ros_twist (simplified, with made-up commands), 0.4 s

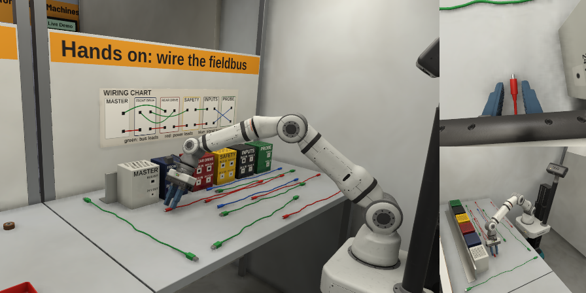R 698 338 28, 6 47 -88, 99 -10 1, 28. Base. Camera -142 1169 510, 59 -78 -21, -79 -61 6

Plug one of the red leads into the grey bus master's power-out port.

twist: {linear: {x: 0.001, y: 0.001, z: -0.021}, angular: {x: 0.00, y: 0.00, z: 0.00}}
gripper: {position: 0.028}
cmd_vel: {linear: {x: 0.000, y: 0.000}, angular: {z: 0.000}}
